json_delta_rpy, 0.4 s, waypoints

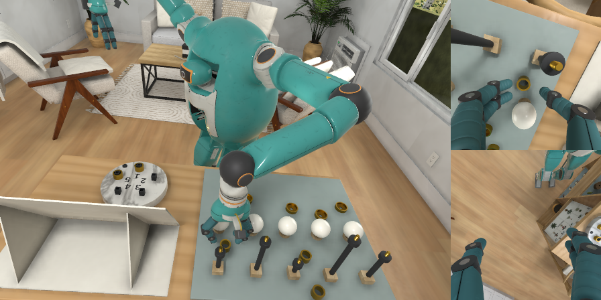R 353 -305 325, 0 0 -100, 0 100 0, 126, tips 0 -75 146, 12 74 147, -12 74 147. L 405 491 69, 0 0 -100, 87 -49 0, 43, tips 0 31 145, 12 -30 146, -12 -30 146. Base. Camera 697 740 646, -56 -55 -62, -75 65 10

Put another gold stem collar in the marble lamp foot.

{"right": {"position": {"x": -0.2, "y": 0.0, "z": 0.0}}, "left": {"position": {"x": -5.8, "y": -3.5, "z": -43.0}, "rotation": {"roll": 0.1, "pitch": -0.5, "yaw": 0.0}, "grip": 0.35, "thumb": {"thumb_x": 0.0, "thumb_y": 0.1, "thumb_z": 0.0}, "index": {"index_x": 0.0, "index_y": -0.1, "index_z": -0.1}, "middle": {"middle_x": 0.0, "middle_y": -0.9, "middle_z": -0.1}}, "base": {"forward": 0.1, "left": 0.1, "turn_left": 0.0}}
